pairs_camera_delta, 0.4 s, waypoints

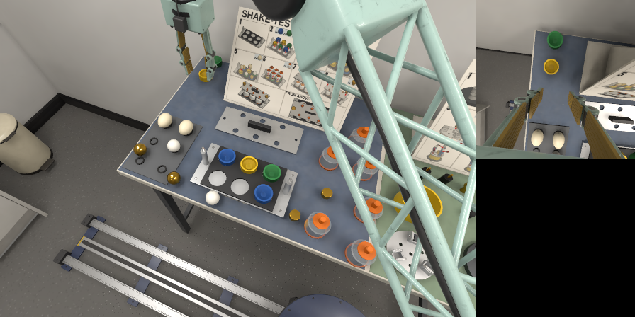R -134 -305 862, 1 53 85, 92 33 -22, 70. Base. Camera 680, 0 -52 -86

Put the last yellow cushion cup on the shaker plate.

position x=+6 y=-50 z=+58 rotation rx=+1.0 ry=-0.4 rz=+0.1 | base forward=+0 left=+0 turn_left=+0.0
